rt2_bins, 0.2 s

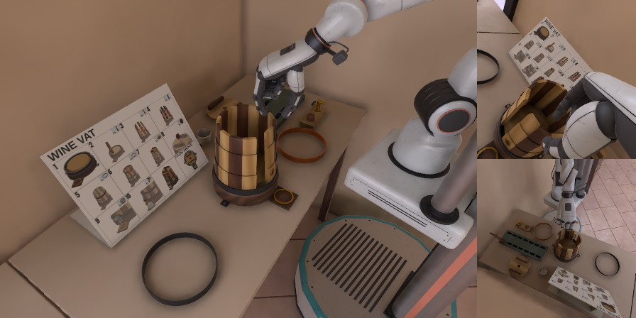R 379 296 1044, 1 1 -100, 79 61 2, 19, tips 21 38 177, 22 96 178, 9 62 105, -14 57 94, -30 55 84. Camera -69 865 1533, 53 -51 -68, -69 -72 0

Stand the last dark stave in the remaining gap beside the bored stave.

0 132 122 128 128 128 126 219 128 128 128 128 128 128 128 128 128 128 128 128 128 128 128
